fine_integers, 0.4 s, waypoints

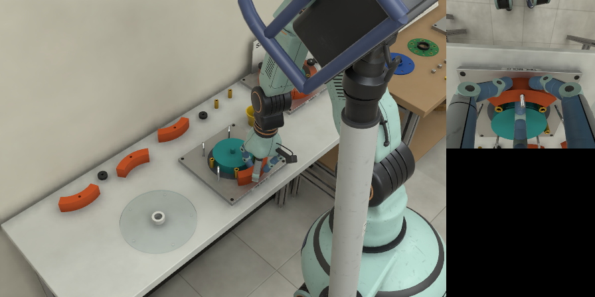R 278 -45 885, 6 2 -100, 58 81 6, 31, tips 0 -22 145, 19 11 145, -23 13 146. Base. Camera -211 755 1932, 42 -55 -72, -79 -61 1
27818,-4476,88464,9518,29387,665,3119,0,-2212,14504,1939,1131,14485,-2302,1256,14579,0,0,0

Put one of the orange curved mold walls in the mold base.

27873,-4515,88807,9515,29397,664,3404,0,-2244,14502,1967,1160,14484,-2633,1573,14645,-4,-14,0
